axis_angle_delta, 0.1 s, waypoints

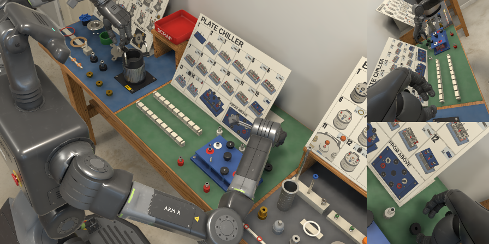R 601 -261 63, -1 0 -100, 92 38 -1, 37, tips 15 20 124, 23 73 125, 7 73 125, -10 40 66, -22 39 59. L 402 265 264, 0 0 -100, -39 92 0, 14, tips 15 -32 124, 24 -61 126, 6 -61 125, -10 -40 66, -22 -40 59. Base. Camera -105 -747 1103, 41 53 -75, 79 -61 0

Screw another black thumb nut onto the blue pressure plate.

right position: -0.1 0.0 -0.2; rotation: -0.50 -0.82 0.27 0.1; gripper: 3.7; thumb: 0.0 -0.1 0.0; index: 0.0 0.0 0.0; ring: 0.0 0.0 -0.2; little: 0.0 0.0 -0.1
left position: 0.0 0.0 0.0; thumb: 0.0 0.0 0.0; index: 0.0 0.0 0.0; middle: 0.0 0.1 0.0; ring: 0.0 0.0 0.0; little: 0.0 0.0 0.0
base: 0.0 0.0 0.0
